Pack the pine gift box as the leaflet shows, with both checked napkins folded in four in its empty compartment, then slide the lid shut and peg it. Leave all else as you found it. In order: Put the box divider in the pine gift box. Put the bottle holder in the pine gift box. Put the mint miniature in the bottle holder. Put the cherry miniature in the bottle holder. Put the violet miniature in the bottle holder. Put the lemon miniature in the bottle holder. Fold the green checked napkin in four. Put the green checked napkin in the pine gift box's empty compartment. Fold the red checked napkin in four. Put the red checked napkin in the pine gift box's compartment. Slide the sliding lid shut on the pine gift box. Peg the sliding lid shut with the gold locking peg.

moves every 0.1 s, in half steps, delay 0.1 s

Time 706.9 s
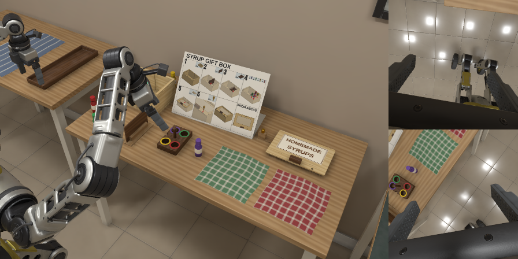C542 R473666453541590512528500404110e441658387 L342695543500600500578500438110e282658506

hold
hold
hold
hold
B503500493
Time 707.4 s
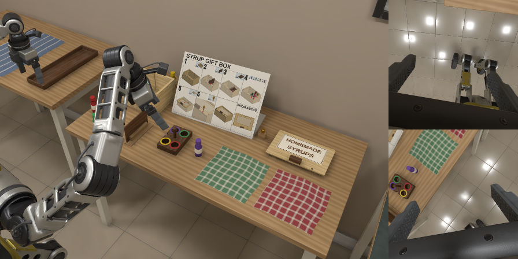C542 R473666453541591512528500404110e442656387 L342695543500600500578500438110e281656507

B511500478
L504500502 B519499460
R506504500 B526499446
B529498438
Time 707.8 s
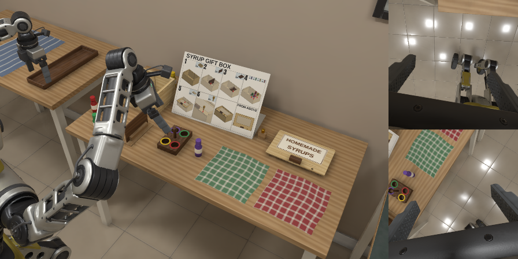C542 R477666448542590510522500403110e442656384 L352695545500600500574500433110e290656513

L501500499 B529498438
B527499443
B522499454
B514499469
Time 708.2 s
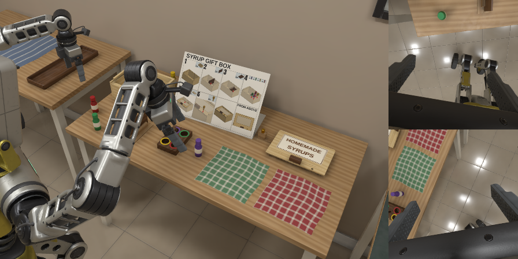C542 R490666430542591502504500400110e444657374 L385695549500600500561500421110e318656529

L497498500 B506500487
R496496501 L494498500 B508500498
B520500502
L503502503 B535500501
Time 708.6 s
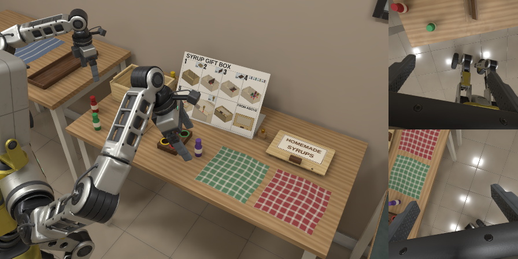C542 R494666425543590500498500400110e445656371 L396695550500600500556500417110e328656534

B548500500
B556500499
B559500499
B556500500
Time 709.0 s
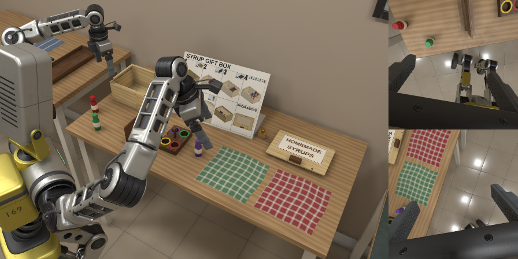C542 R510666436543590500499500400110e460656382 L411695561500600500556500417110e343656544

B550500500
B540500500
B527500500
R497498497 B512500500
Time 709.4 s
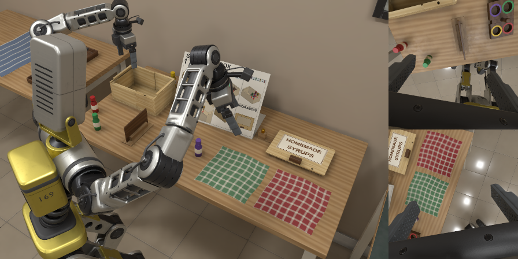C542 R528666449542591499498500400110e479656395 L430695573500600500556500417110e362656557

hold
hold
hold
hold
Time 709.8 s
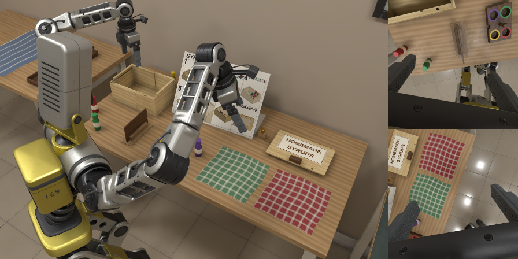C542 R530666450543590500498500400110e481656397 L432695575500600500556500417110e364656558

hold
hold
R483536497498492507500
R466572494497484511500
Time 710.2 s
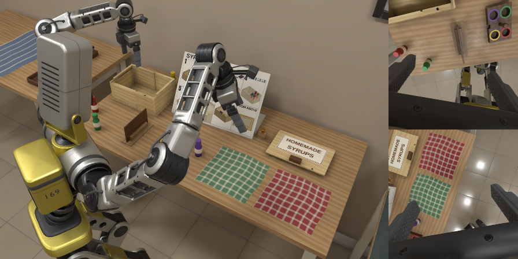C542 R530666450543590500499500400110e481656397 L432695575500600500556500417110e364656558

R461584491497480514500
R461580491495480515500
R459582489495480515500e509536458
R459586486495480515500
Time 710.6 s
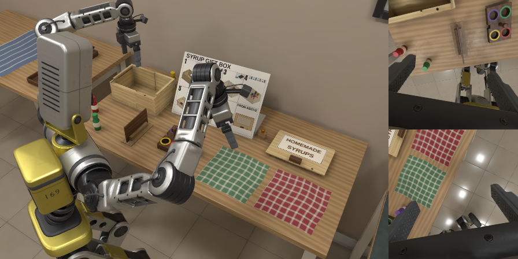C542 R523683449534594502512498401110e485664387 L432695575500600500556500417110e364656558

R459586486495480515500
R461586488495480515500
R458584491497480514500
R454584489497480514500e501536472
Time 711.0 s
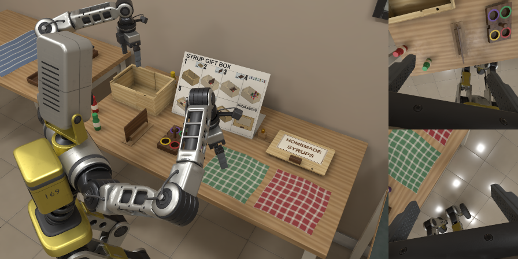C542 R514702446523597503527496404110e487674378 L432695575500600500556500417110e364656559

R455584491495480515500
R456582492495482515500
R461584491495482515500
R462584489495480515500
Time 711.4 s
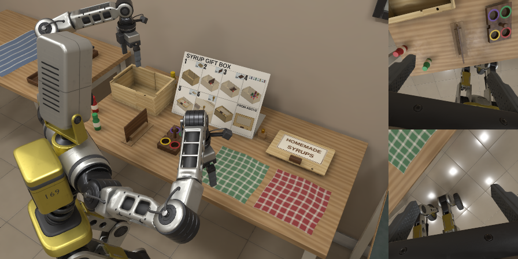C542 R504720444512599502542497409110e487682373 L432695575500600500556500417110e364656558

R463584488495480515500
R465578487495482513500e499528484
R478548491498488507500
hold
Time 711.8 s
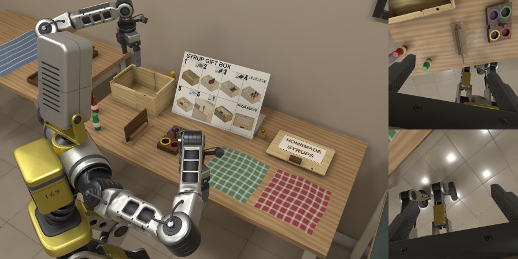C542 R496738441501600500555499416110e488690370 L432695575500600500556500417110e364656558

hold
hold
B499500498
B499500493
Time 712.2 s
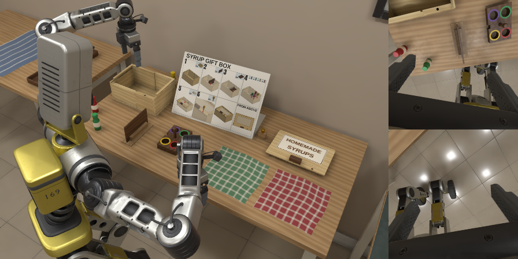C542 R495740441500600500556500417110e488690369 L432695575500600500556500417110e364656558

B500500485
B501500477
R501502499 L503500500 B500500469
B500500462
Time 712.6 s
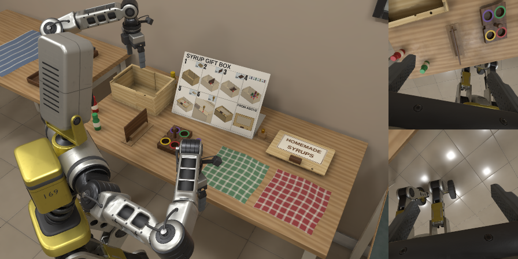C542 R494740435500600500552500414110e484690365 L439695572500600500552500414110e368656559

B500500455
L501500499 B500500448
R499500499 B500500442
B500500437
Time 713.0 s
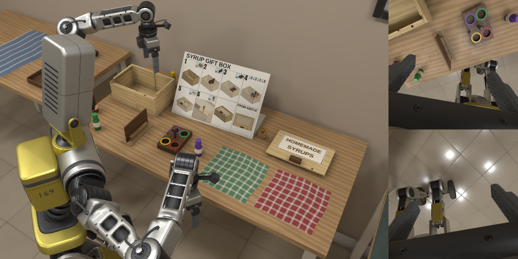C542 R491740420500600500539500408110e471691353 L456695564500600500539500408110e383656561

B500500432
B500500427
B500500424
R501500499 L501500499 B500500422
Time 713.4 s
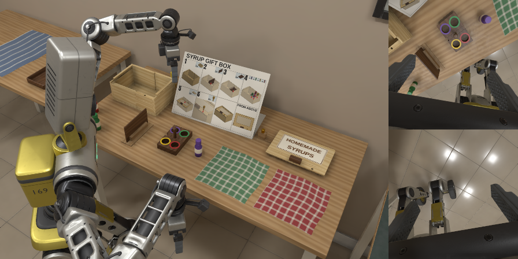C542 R481740399500600500518500402110e449691338 L478695547500600500519500402110e405656560

B500500419
B500500418
B500500417
B500500418
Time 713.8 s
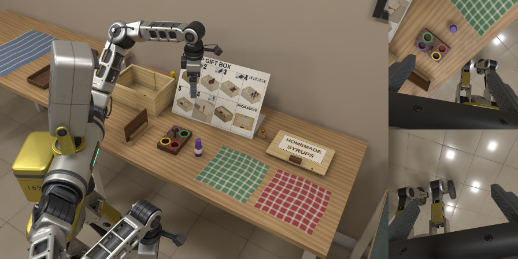C542 R465740378500600500494500400110e419691327 L498695523500600500494500400110e431656553

B500500419
B500500421
B500500423
B500500426
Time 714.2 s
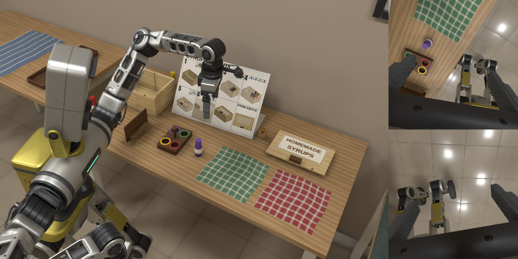C542 R445740362500600500470500405110e388691324 L512695494500600500470500405110e454656540

B500500430
B500500435
B500500441
L500500503 B500500447
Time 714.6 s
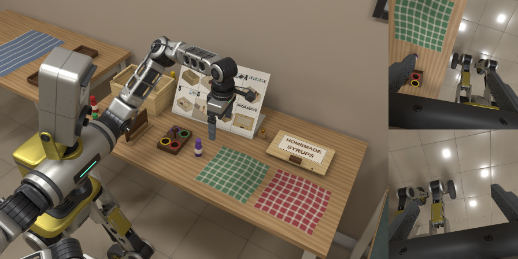C542 R425740353500600500451500413110e360691327 L518695468500600500451500413110e472656524

B500500453
B500500460
R501500501 B500500467
B500500474
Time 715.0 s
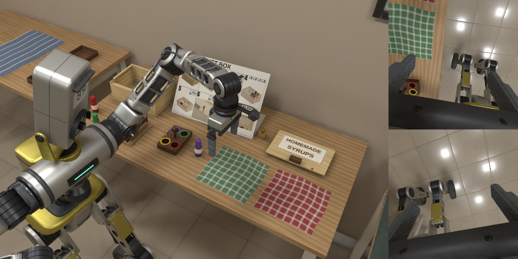C542 R411740349500600500439500421110e342691333 L519695451500600500439500420110e481656512

B500500482
L500500503 B500500491
B501500499
B502500506
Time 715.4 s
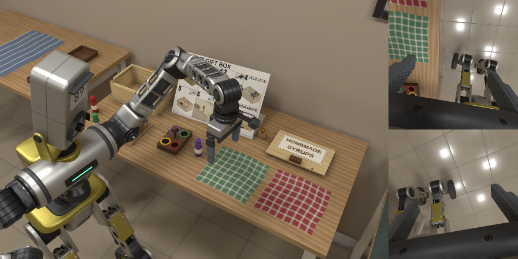C542 R406740348500600500436500423110e335691336 L519695445500600500436500423110e484656506

R503500500 B505500514
B509500522
B512500530
B515500537
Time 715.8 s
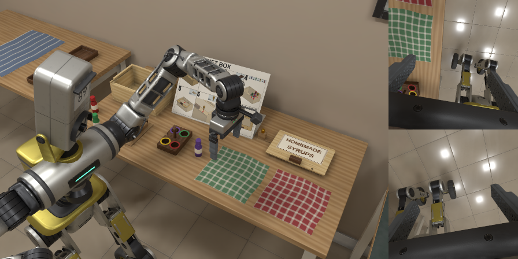C542 R414740348500600500440500420110e342690333 L521695450500600500440500420110e484656509

L500500503 B517501544
B520501550
B522501556
R503500500 B525501562
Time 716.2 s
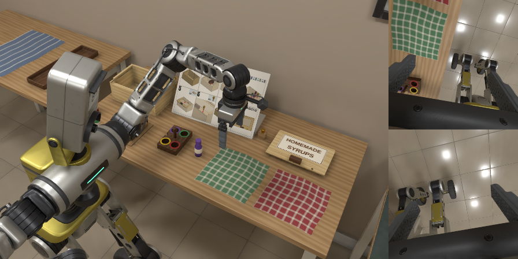C542 R435740347500600500451500413110e364690323 L526695464500600500451500413110e481656516

B526502567
B528502571
B529502575
B531502578
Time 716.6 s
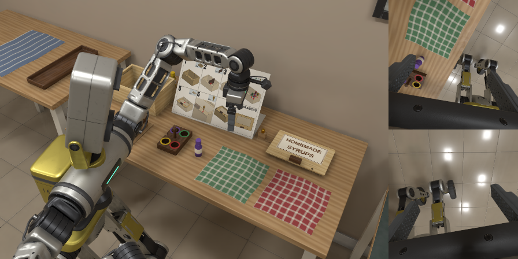C542 R470740354500600500473500404110e411690313 L531695489500600500473500404110e474657530

B532503580
L500500503 B532503582
B532502583
L499500501 B532502583
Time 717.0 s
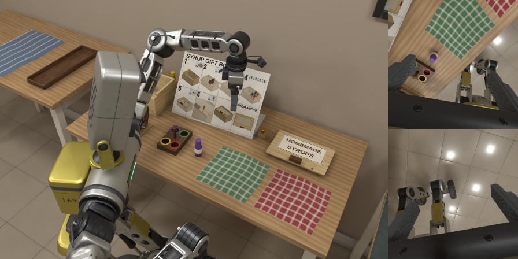C542 R500740367500600500495500400110e445690313 L530695512500600500495500400110e467657539

B533502582
B532503580
B531502578
B530502576
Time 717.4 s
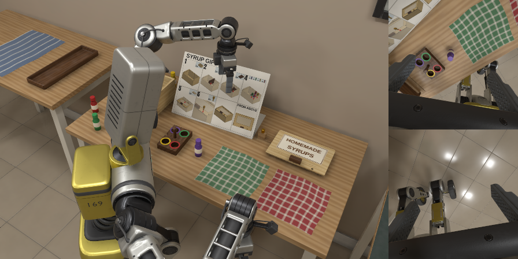C542 R530740389500600500520500402110e490690324 L524695537500600500520500402110e456657547

B528502572
B526502568
L500500500 B525501563
B523501557
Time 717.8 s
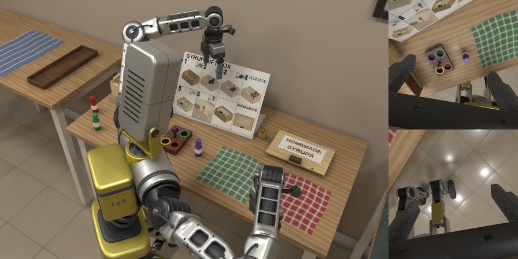C542 R550740414500600500540500408110e526690342 L512695557500600500540500408110e444657553

B520501551
B517501545
B515501538
R499500499 B512500531
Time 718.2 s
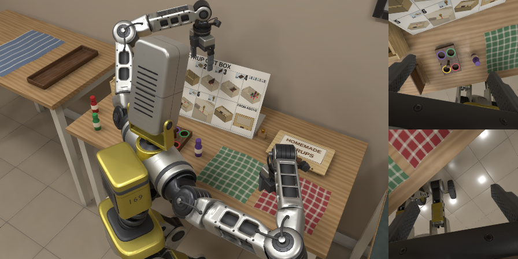C542 R561740433500600500553500415110e550690360 L502695569500600500554500416110e435657555

L501500499 B509500524
R500500497 B506500516
R500500497 L501500499 B504500508
B501500508
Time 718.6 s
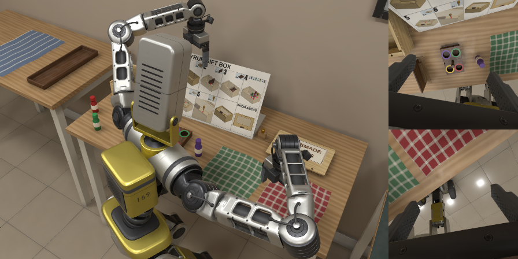C542 R565740442500600500559500419110e560690370 L498695574500600500559500419110e430656555

B500500520
R499498501 B500500536
L497500503 B500500542
L499500501 B500500535
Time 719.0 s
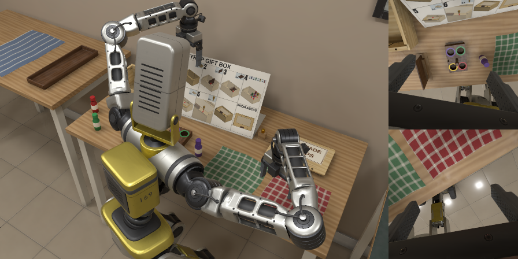C542 R565740450500600500565500424110e565690376 L489695576500600500565500424110e424656553

B500500518
R500500497 L503500497
hold
hold
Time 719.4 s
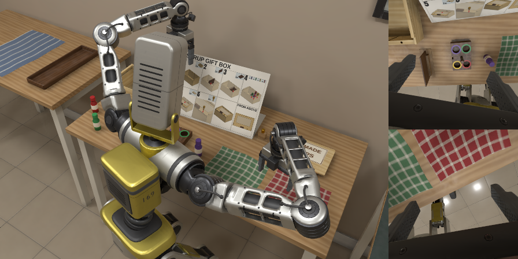C542 R565740455500600500568500427110e569690383 L483695577500600500568500427110e417656551

R500500500
hold
hold
L472522491500496500493
L445542483500492500486
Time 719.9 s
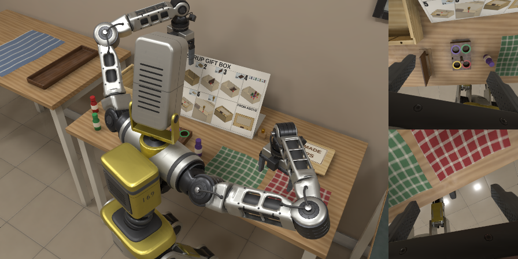C542 R565740455500600500568500427110e569690383 L482696577500600500569500427109e418656551

L431548480500490500500
L434548480500488500493
L435548479500488500500
L433548479499490501492
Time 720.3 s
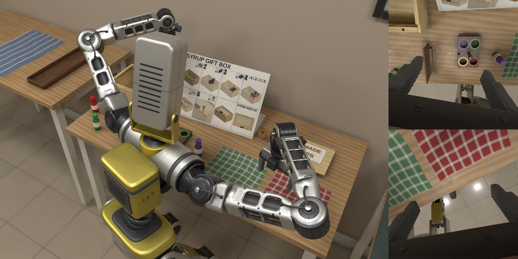C542 R565740455500600500568500427110e569690383 L468706573500600500574500433089e402663551

L431550480499490501500
L433550479500490500493
L433548479500490500500e441590502
L434544480499490501493
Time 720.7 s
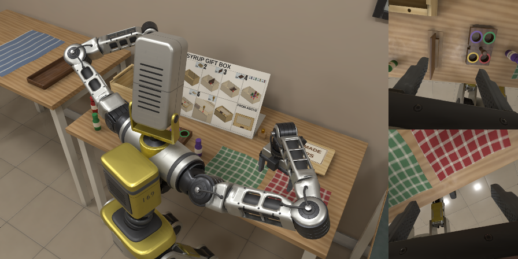C542 R565740455500600500568500427110e569691383 L453717568501600501579500439074e387679552

L451532486499492501500e474598511
L470520492e491566508
L480512494500498503500e494534503
L483510494500498503500e490512493
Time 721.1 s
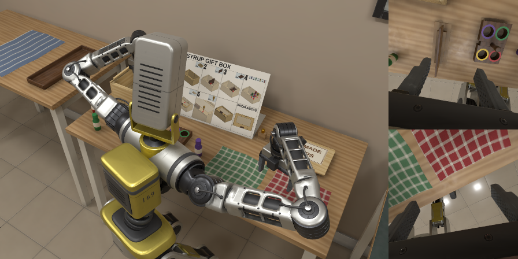C542 R565740455500600500568500427110e569691383 L444723565501600500582499442067e380699554

L482512495e482504484
L479514495499496501500e476494475
L480512497500496500500
L472520491500496500493
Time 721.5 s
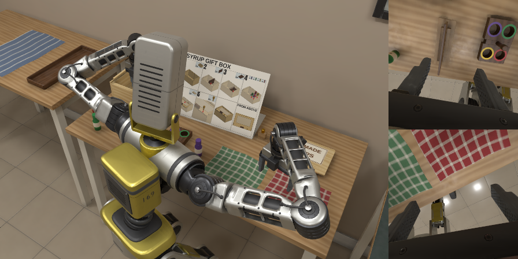C542 R565740455500600500568500427110e569690383 L440726564500600500583500445067e377700550

L454534483500492500500
L451534483500492500500
L473518490
hold
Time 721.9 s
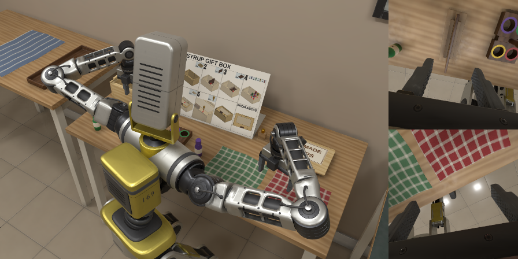C542 R565740454500600500568500427110e569690383 L432732561500600500586500448060e367692535

L501500501
hold
hold
hold
L500534500500500500493
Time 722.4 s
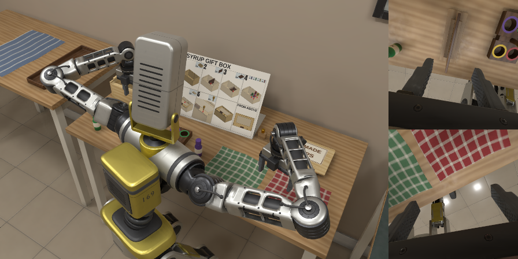C542 R565740455500600500568500427110e569690383 L432732561500600500585500448060e367692534

L500568500500500500487
L499582499
L500580500500500500493
L499580501
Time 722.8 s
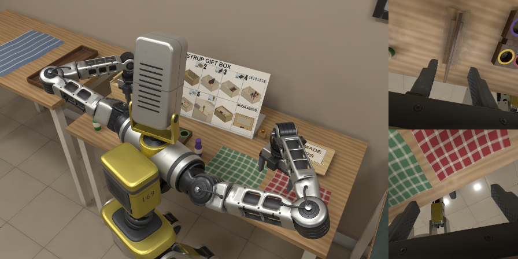C542 R565740455500600500568500427110e569690383 L432746561500600500586500448040e366691532

L499576501501500499495
L499564501e503506506
L497550500500500500495
L499544501
